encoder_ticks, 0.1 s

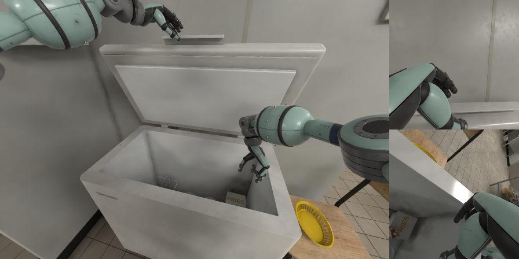R joints 98 5 -123 54 -61 97 -39, 579 -90 837, -24 34 -91, -31 -91 -26, 40, tips 15 9 124, 15 84 126, 6 43 74, -10 40 66. L joints 132 45 -111 69 120 -29 33, 721 246 1342, 47 -65 -59, -85 -15 -50, 52, tips 15 -13 125, 21 -80 126, 4 -80 125, -13 -81 121. Torso joints 330. Camera 136 24 1298, 83 23 -52, 26 -97 0
3165,2107,643,2659,1355,3150,1602,40,15,9,124,15,84,126,6,43,74,-10,40,66,3550,2563,784,2832,3419,1720,2418,52,15,-13,125,21,-80,126,4,-80,125,-13,-81,121,330

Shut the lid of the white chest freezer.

3210,2112,666,2666,1370,3201,1604,40,15,9,124,15,85,126,6,44,73,-10,41,65,3533,2543,775,2829,3405,1752,2438,52,15,-13,125,21,-80,125,4,-80,125,-13,-81,121,330
